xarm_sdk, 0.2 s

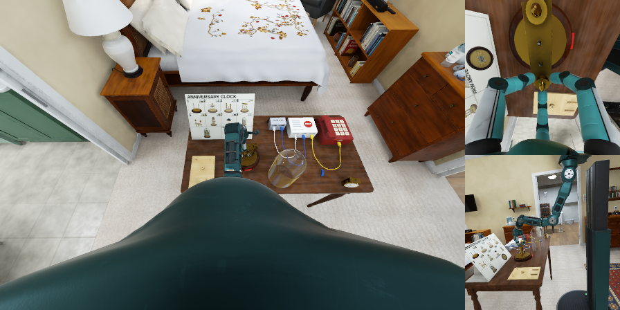R 542 -59 159, -1 0 -100, -89 45 1, 30, tips 0 -24 152, 20 12 152, -20 12 152. Base. Head -3 62. Camera 93 -3 917, 46 -2 -89, -5 -100 0
arm.set_servo_cartesian([542.4, -59.3, 159.2, 179.5, -0.4, -116.8])
arm.set_gripper_position(174)
arm.move_thumb(0.0, -23.6, 152.1)
arm.move_index(20.3, 11.7, 152.3)
arm.move_middle(-20.0, 11.6, 152.1)
base.move(0.0, 0.0, 0.0)
head.move(-3.0, 62.4)

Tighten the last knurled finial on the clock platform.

arm.set_servo_cartesian([543.5, -60.4, 159.2, 180.0, -0.2, -107.3])
arm.move_thumb(0.0, -23.2, 151.5)
arm.move_index(19.8, 11.8, 152.4)
arm.move_middle(-19.8, 11.7, 152.1)
